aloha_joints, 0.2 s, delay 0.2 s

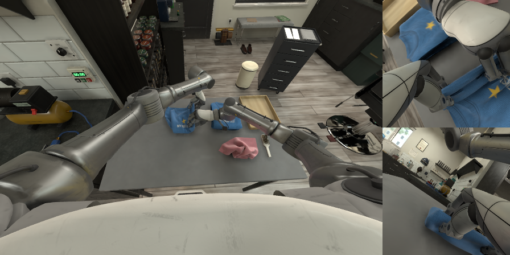R joints 33 38 -48 89 126 -44 -82, 553 -24 42, 1 64 -77, 3 77 64, 3, tips 16 35 135, 26 53 135, 9 56 138, -11 53 132. L joints 69 0 -65 42 67 -79 -40, 684 -40 41, 0 56 -83, 4 83 56, 4, tips 16 -33 135, 25 -52 135, 9 -53 136, -11 -52 132. Torso joints 815. Base. Camera 127 -6 680, 54 -3 -84, -5 -100 0
[1.210, 0.002, -1.141, 0.725, 1.177, -1.371, -0.695, 0.03, 0.016, -0.033, 0.135, 0.025, -0.052, 0.135, 0.009, -0.053, 0.136, -0.011, -0.052, 0.132, 0.584, 0.664, -0.841, 1.553, 2.198, -0.774, -1.432, 0.03, 0.016, 0.035, 0.135, 0.026, 0.053, 0.135, 0.009, 0.056, 0.138, -0.011, 0.053, 0.132, 0.815, 0.000, 0.000, 0.000]

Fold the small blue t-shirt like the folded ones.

[1.214, -0.011, -1.144, 0.706, 1.176, -1.363, -0.702, 0.00, 0.022, -0.076, 0.116, 0.019, -0.030, 0.124, 0.005, -0.041, 0.129, -0.011, -0.051, 0.131, 0.582, 0.666, -0.838, 1.548, 2.203, -0.783, -1.437, 0.01, 0.022, 0.077, 0.115, 0.019, 0.032, 0.125, 0.005, 0.040, 0.129, -0.011, 0.052, 0.131, 0.815, 0.000, 0.000, 0.000]
